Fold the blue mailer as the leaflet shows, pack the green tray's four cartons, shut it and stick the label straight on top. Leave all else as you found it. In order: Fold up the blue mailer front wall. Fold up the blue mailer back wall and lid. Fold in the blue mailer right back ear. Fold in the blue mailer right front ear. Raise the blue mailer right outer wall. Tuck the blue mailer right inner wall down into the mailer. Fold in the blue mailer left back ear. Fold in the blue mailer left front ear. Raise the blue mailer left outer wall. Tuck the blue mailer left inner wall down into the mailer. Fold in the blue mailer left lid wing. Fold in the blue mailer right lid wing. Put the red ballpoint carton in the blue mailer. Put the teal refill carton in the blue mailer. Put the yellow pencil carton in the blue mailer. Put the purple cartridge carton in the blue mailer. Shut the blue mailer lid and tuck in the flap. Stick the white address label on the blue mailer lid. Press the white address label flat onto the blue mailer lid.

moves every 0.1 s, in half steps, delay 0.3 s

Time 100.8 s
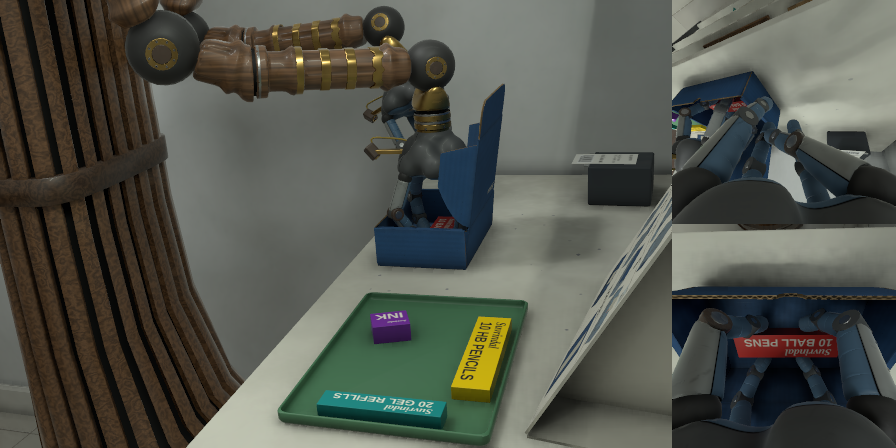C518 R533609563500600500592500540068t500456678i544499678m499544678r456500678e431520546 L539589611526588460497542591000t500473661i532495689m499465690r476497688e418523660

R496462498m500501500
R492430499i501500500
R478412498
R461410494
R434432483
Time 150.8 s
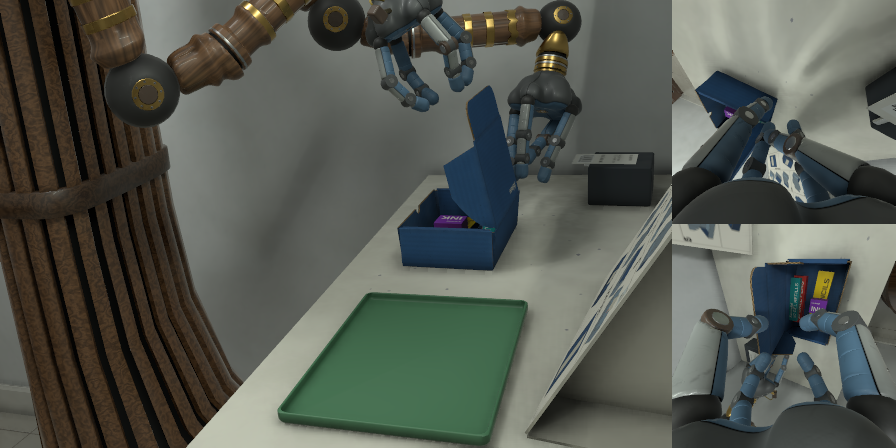C518 R538548563542589484466532588068t500456679i544500679m500544679r456500679e422534541 L581593594472587460562548562000t500472661i532495689m499464690r476497688e497521627

R515488492500502498500t500505500i495500499m500495500r504500500 L513502472492514497500
R531476487500504498500i495500500r504500500 L532506444481526496500
R537472486t500505500i496500500m500495500r504500500 L538508438479530496500
R533474489500502498500t500505500i496500500m500495500r504500500 L532506444481526496500
R527480489t500505500i495500500m500495500r504500500 L521504448481522496500
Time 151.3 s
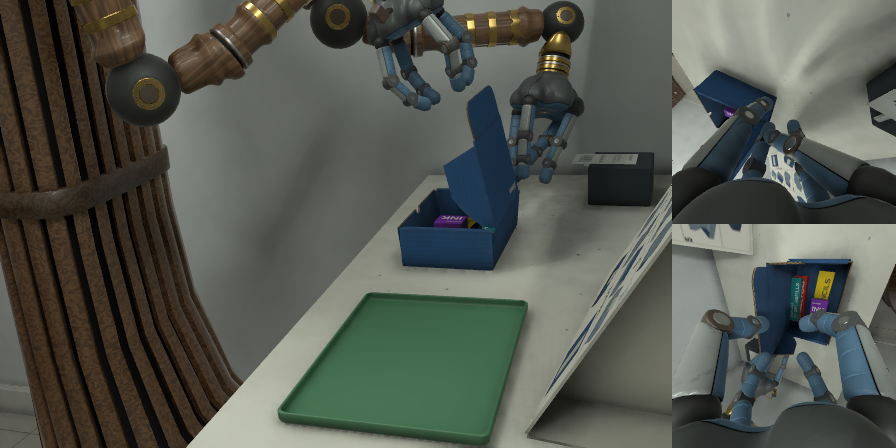C518 R539547562543589483467533589064t500459679i542500679m500542679r458500679e423534541 L582593592470586459565549558000t500472661i532495689m499464690r476497688e499519626

R519494490498502496500t500504500i495500500m500495500r504500500 L500504444483516496500
R515508492497502494500i496500500m500496500r504500500 L478506442486508497500
R510516495497502494500t500502499i497500499m500497499r502500499 L462508444488502499500
R502514496499500494500t500507497i491500496m500490496r509500496 L456508446490498501500
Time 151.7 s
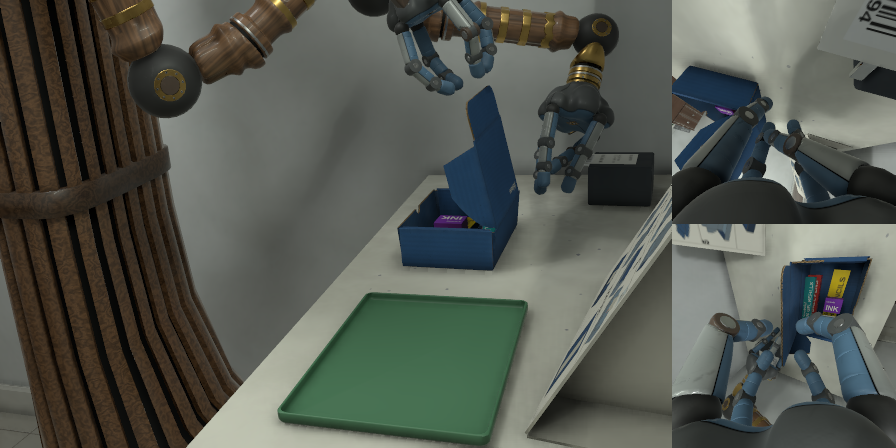C518 R547542560543589482469533589051t500465679i536500679m500536679r463500679e431532544 L589595579462580454575556535000t500472661i532495689m499464690r476497688e517504624

Rt500501500i499500500m500498500r501500500 L459506452492498503500
Rt500503499i495500498m500494498r505500498 L461504454
Rt500496502i504500502m500505502r498500502 L465500455496498500500
Rr498500502 L466502459496498500500
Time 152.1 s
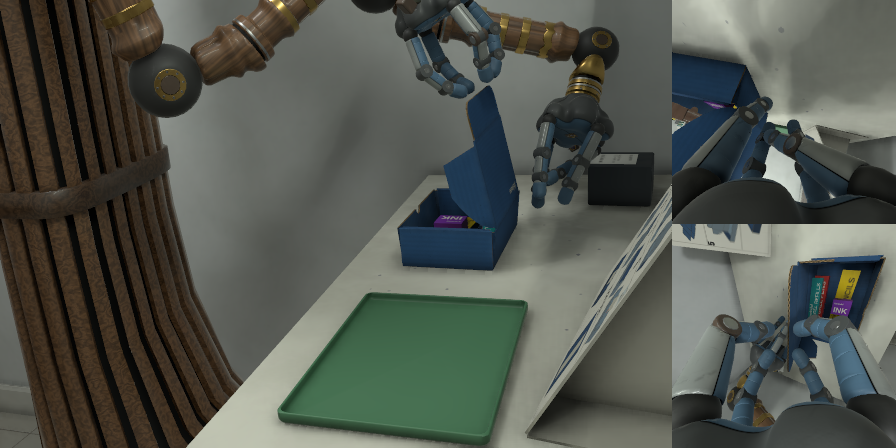C518 R550544559546587481471535589041t500470677i530500677m500530678r468500677e430532543 L583597566461576448576558527000t500472661i532495689m499464690r476497688e515506620

L475500468
Rm500502501 L484500480498500500500
L491498491
hold
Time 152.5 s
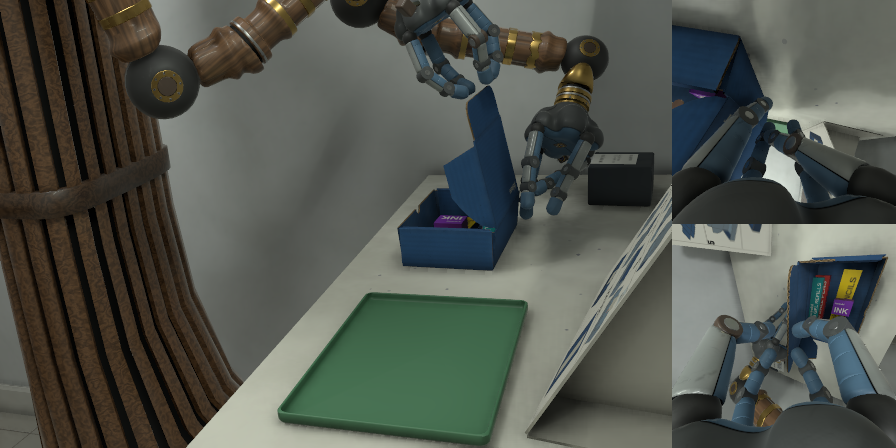C518 R550545558546587481471535589042t500468679i531500678m500531678r469500678e429532543 L576598557460574446576560526000t500472661i532495689m499464690r476497688e507511616

hold
hold
hold
L494496499
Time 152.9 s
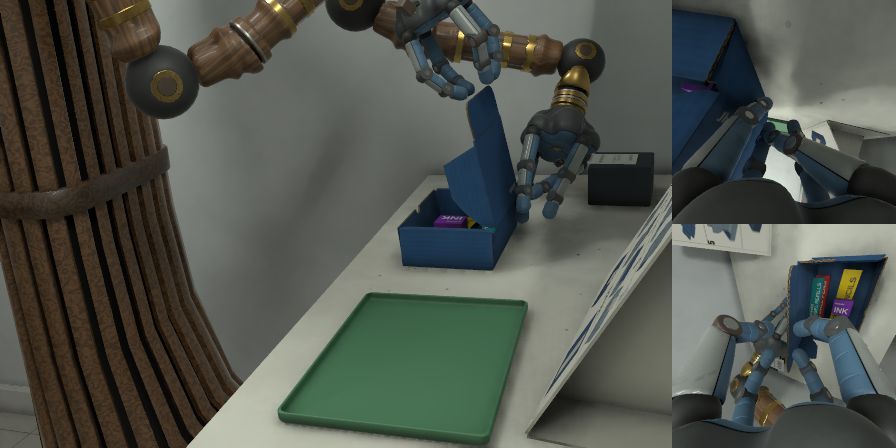C518 R550545558546587481471535589045t500468679i532500679m500533679r468500679e429532543 L574598554460574445576560526000t500472661i532495689m499464690r476497688e506512616

hold
hold
hold
R502520496t500501500m500498500r501500500 L492498503
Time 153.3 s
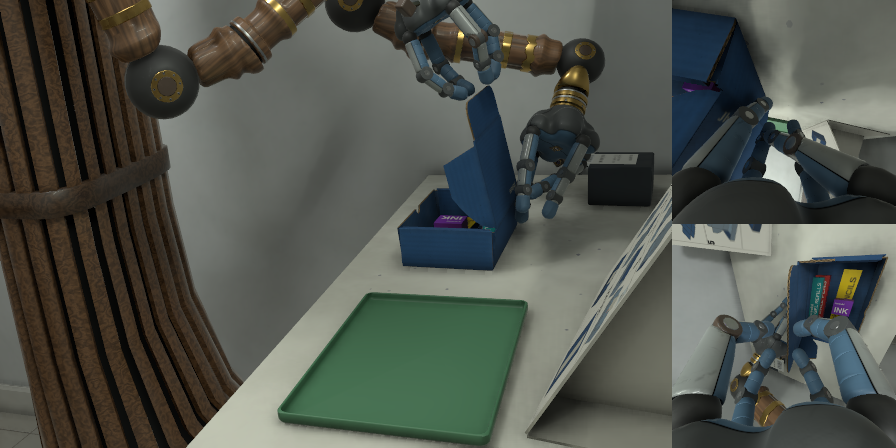C518 R550545558546587481471535589045t500468679i532500679m500533679r468500679e429532543 L574598554460573445575560526000t500472661i532495689m499464690r476497688e506512616

R505538493t500506497i493500497m500491496r508500496 L486498503500498500500
R503536494t500502500i499500500m500497500r502500500 L488498503
R502520498t500506501i494500501m500494501r506500501
R498508498500498500500t500509502i492500502m500491502r508500502
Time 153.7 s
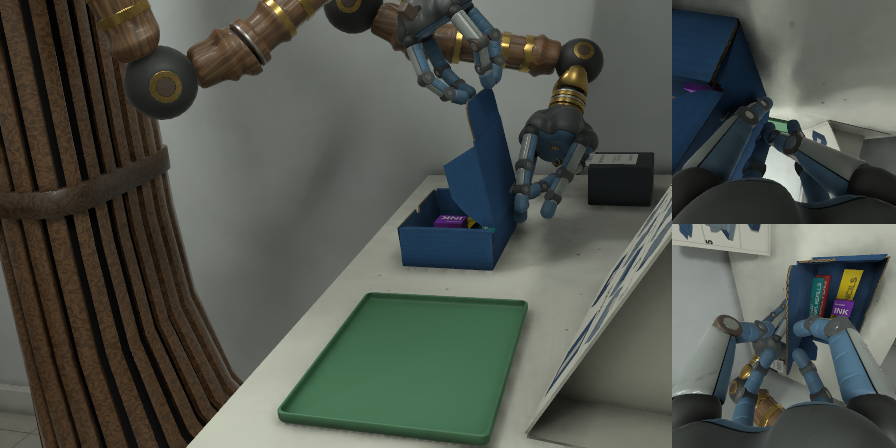C518 R551548558546587481471535589043t500468679i532500678m500531679r468500679e429532543 L573598555460573445575560526000t500472661i532495689m499464690r476497688e505513616

Rt500512500i489500500m500489500r511500500 L496498498
R498498498t500506499i494500499m500493499r506500499
Rt500502499i496500499r503500499
Rt500505497i492500496m500491495r508500496
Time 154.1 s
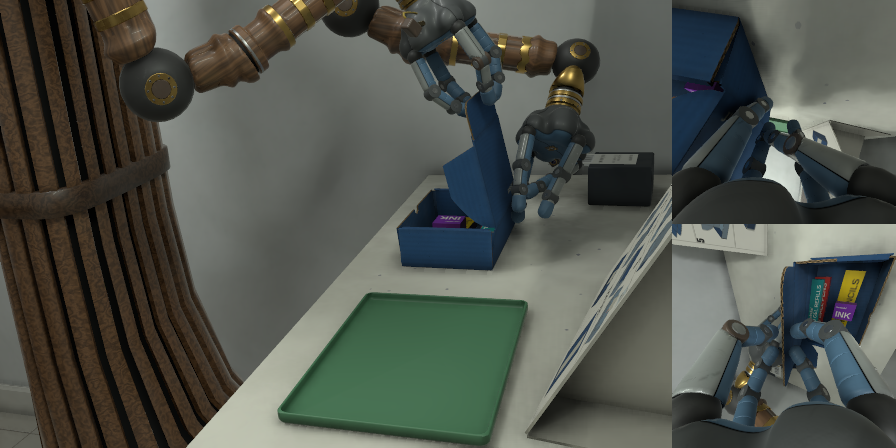C518 R551552558546587481470535589025t500478680i524500679m500523680r476500679e428533542 L573598555461573444575560527000t500472661i532495689m499464690r476497688e503514616

Rt500510495i486500493m500485492r514500493
Rt500514492i480500488m500479487r520500488
Rt500516490i479500486m498477485r522500485
Rt500520487i474499481m498472479r527501480
